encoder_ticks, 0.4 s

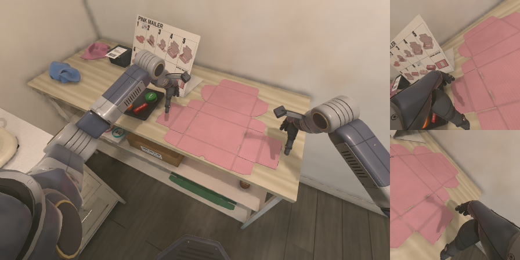R joints 53 58 -75 100 41 -85 38, 519 -227 131, -14 1 -99, 99 -5 -14, 96, tips 15 -12 123, 21 106 124, 4 106 125, -13 107 122, -28 104 102. L joints 34 61 -61 72 42 -78 21, 623 216 130, -14 1 -99, -99 6 14, 96, tips 15 12 123, 21 -106 124, 4 -106 125, -13 -107 122, -28 -104 102. Torso joints 635. Base. Head 11 52. Camera 108 14 648, 59 12 -79, 20 -98 0
2649,2708,1197,3181,2512,1079,2485,96,15,-12,123,21,106,124,4,106,125,-13,107,122,-28,104,102,2440,2744,1360,2869,2522,1160,2289,96,15,12,123,21,-106,124,4,-106,125,-13,-107,122,-28,-104,102,635,0,0,2048,2178,2645

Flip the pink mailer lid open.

2654,2707,1195,3190,2511,1076,2487,96,15,-12,123,21,106,124,4,106,125,-13,107,122,-28,104,102,2445,2742,1359,2881,2521,1155,2293,96,15,12,123,21,-106,124,4,-106,125,-13,-107,122,-28,-104,102,635,73,12,2033,2178,2645
